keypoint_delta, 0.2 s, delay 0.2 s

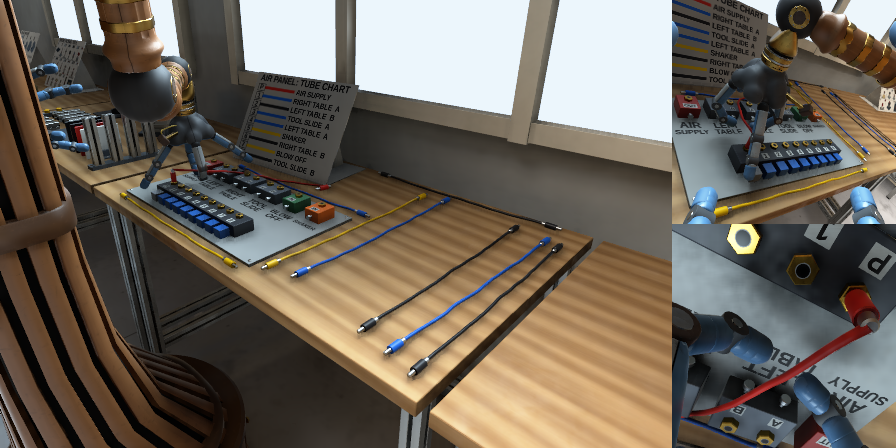R -381 461 1244, 8 100 4, -46 0 89, 30, tips 0 -25 163, 146 0 158, 0 25 163, -145 0 158. L -665 261 1173, 98 -2 19, 5 -95 -32, 195, tips 0 110 179, 110 0 179, 0 -109 179, -109 0 179. Camera 505, 0 44 90, 100 0 0

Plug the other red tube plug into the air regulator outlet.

R499504499498501505502501497t500503500i500500500m500498500r500500500 L500500500t500501500i500500500m500500500r499500500
